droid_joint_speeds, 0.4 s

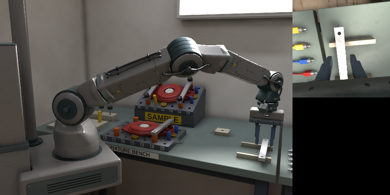R joints 37 61 39 60 -36 70 -39, 690 -223 70, 0 0 -100, -61 79 0, 38. Torso joints 499. Base. Camera -140 -925 455, 44 87 -22, 90 -45 0

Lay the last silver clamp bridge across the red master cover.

[-0.19, 0.15, -0.03, -0.30, 0.00, 0.10, -0.01, 0.66, 0.000, 0.000, 0.000, 0.000]
